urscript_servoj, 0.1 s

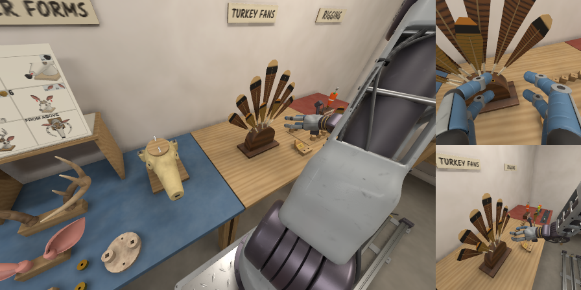R joints 74 34 116 95 57 -49, 633 -502 203, 90 -10 -43, -16 -98 -11, 54, tips 18 -35 147, 18 35 147, -18 34 147, -18 -35 147. Torso joints 430. Base. Camera 276 147 590, 65 -38 -65, -51 -86 0
servoj([1.2938, 0.5985, 2.0163, 1.6624, 0.9932, -0.8548])
rq_move(147)
set_thumb([0.018, -0.035, 0.147])
set_index([0.018, 0.035, 0.147])
set_middle([-0.018, 0.034, 0.147])
set_ring([-0.018, -0.035, 0.147])
set_torso([0.430])
set_base([0.000, 0.000, 0.0000])

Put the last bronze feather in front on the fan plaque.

servoj([1.3259, 0.6233, 2.0068, 1.8033, 1.0138, -0.9578])
rq_move(144)
set_middle([-0.018, 0.035, 0.147])
set_ring([-0.018, -0.035, 0.146])
